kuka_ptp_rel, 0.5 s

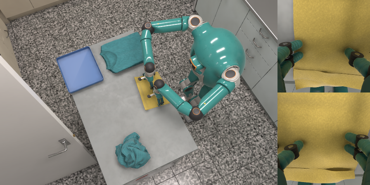R joints 94 46 -76 98 -95 84 -18, 479 -78 18, 1 0 -100, 0 -100 0, 74, tips 0 -46 146, 12 45 146, -12 45 146. L joints 92 43 -72 97 -97 87 -16, 476 64 18, 1 1 -100, 0 -100 -1, 75, tips 0 46 146, 12 -45 147, -12 -45 147. Torso joints 448. Base. Camera 888 680 1794, -16 -37 -92, -91 41 -1

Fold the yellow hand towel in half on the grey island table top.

R: PTP_REL {A1 -0.97, A2 2.29, A3 0.02, A4 9.47, A5 -1.07, A6 0.25, A7 7.08}
R: GRIP(73.3)
L: PTP_REL {A1 -1.05, A2 1.93, A3 -0.04, A4 8.90, A5 -0.71, A6 0.40, A7 6.79}
L: GRIP(74.7)
